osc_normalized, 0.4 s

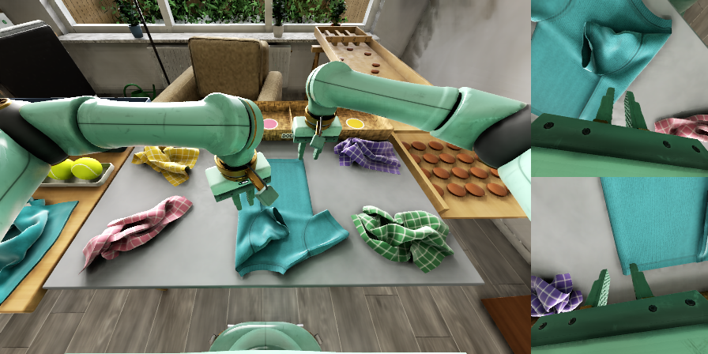R 594 -128 833, 7 -1 -100, -2 100 -1, 34. L 426 49 847, 0 0 -100, -42 91 0, 18. Base. Head 0 52. Camera 217 0 1205, 62 0 -78, 0 -100 0

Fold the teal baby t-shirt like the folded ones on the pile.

[0.086, 0.054, -0.058, 0.012, -0.025, -0.020, 0.38, -0.196, -0.200, -0.237, 0.004, -0.012, 0.161, 0.74, 0.000, 0.000, 0.000, 0.000, 0.000]
